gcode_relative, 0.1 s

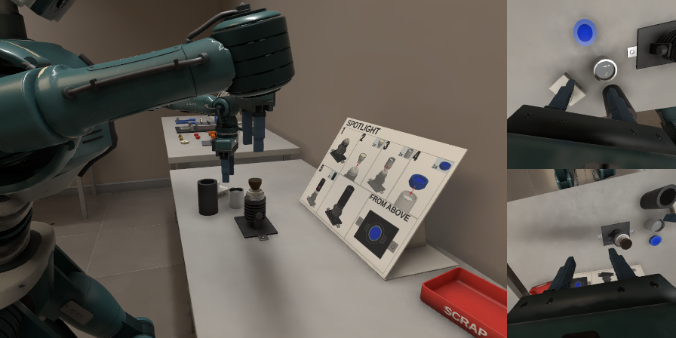R 440 -23 258, -1 0 -100, 0 100 0, 62. L 457 254 94, 1 0 -100, -46 -89 0, 61. Base. Camera 209 -683 419, 32 90 -30, 94 -33 0

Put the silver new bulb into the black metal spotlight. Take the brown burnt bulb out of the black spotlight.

T1 G91 G1 X5.6 Y13.2 Z-9.9
T2 G91 G1 X-4.8 Y9.4 Z-0.7 A0.2 B0.4 C-3.5 S60.6
